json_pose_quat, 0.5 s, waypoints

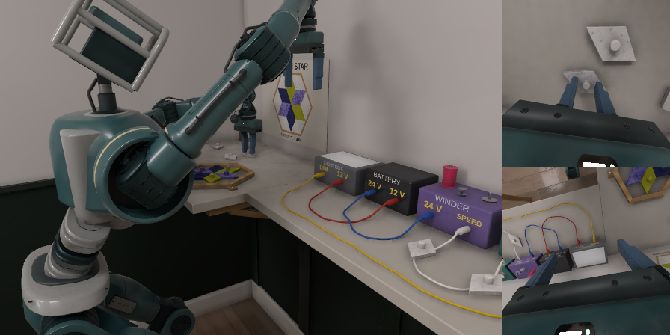R 488 -110 298, 0 0 -100, 0 100 0, 110. L 558 320 23, 0 0 -100, -25 97 0, 32. Base. Camera -94 -894 373, 46 84 -29, 87 -49 -3
{"right": {"position": [0.488, -0.110, 0.298], "rotation": [0.000, 0.000, 1.000, 0.000], "gripper": 0.110}, "left": {"position": [0.558, 0.320, 0.023], "rotation": [0.001, 0.124, -0.992, 0.001], "gripper": 0.032}, "base": [0.000, 0.000, 0.000]}

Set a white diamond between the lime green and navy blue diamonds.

{"left": {"position": [0.558, 0.319, 0.022], "rotation": [0.000, 0.124, -0.992, 0.001]}}
